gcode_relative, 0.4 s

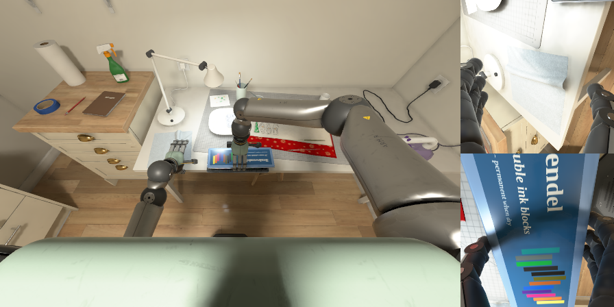R 546 -41 822, 5 0 -100, -100 -3 -5, 113, tips 0 -66 145, 23 64 147, 0 64 148, -23 64 148. L 516 227 873, 71 1 -71, -71 0 -71, 126, tips 0 74 145, 23 -72 147, 0 -72 147, -23 -72 146. Base. Head 0 56. Camera 125 1 1482, 56 0 -83, 0 -100 0

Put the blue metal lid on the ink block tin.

T1 G91 G1 X0.3 Y0.1 Z-15.7 A0.0 B0.0 C0.0 S97.4
